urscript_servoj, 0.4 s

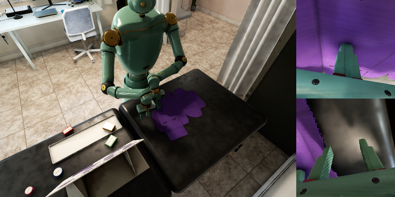R joints 50 29 -36 94 95 -139 -82, 535 -245 714, -1 -4 -100, -19 -98 4, 48. L joints 64 -4 -85 83 50 -100 105, 502 -111 683, 50 -9 -86, 20 98 2, 0. Torso joints 198. Base. Camera 1069 -555 1578, -57 35 -74, 54 84 -2
servoj([0.8771, 0.5123, -0.6228, 1.6422, 1.6561, -2.4178, -1.4384]) # right
rq_move(143) # right
servoj([1.1196, -0.0664, -1.4837, 1.4445, 0.8759, -1.7511, 1.8244]) # left
rq_move(255) # left
set_torso([0.198])
set_base([0.000, 0.000, 0.0000])

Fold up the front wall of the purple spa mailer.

servoj([0.9236, 0.4390, -0.6512, 1.6301, 1.6840, -2.4428, -1.3646]) # right
rq_move(140) # right
servoj([1.1158, -0.0721, -1.4922, 1.4133, 0.8673, -1.7061, 1.8054]) # left
set_base([0.000, 0.000, 0.0014])
